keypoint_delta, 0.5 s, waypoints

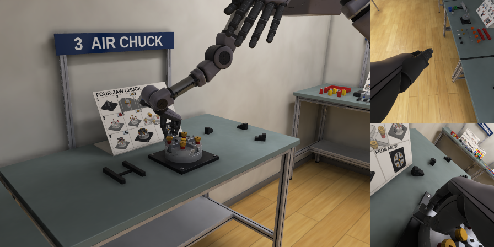R -68 472 1338, -1 100 -1, 73 1 68, 14, tips 15 32 124, 22 61 125, 5 61 125, -12 42 56, -28 39 51. L 141 8 721, -16 87 47, 48 -35 80, 29, tips 55 -104 74, 30 -143 97, 5 -154 102, -20 -144 98, -44 -120 88. Base. Camera 1410, 0 30 95, 100 -1 0

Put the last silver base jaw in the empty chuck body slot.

R511498489509501509490500491t505537481i498479491m500482490r500500501l500500501 L500500500498502497502499504t500500500i500500501m500500500r500500500l500498497 B500500500
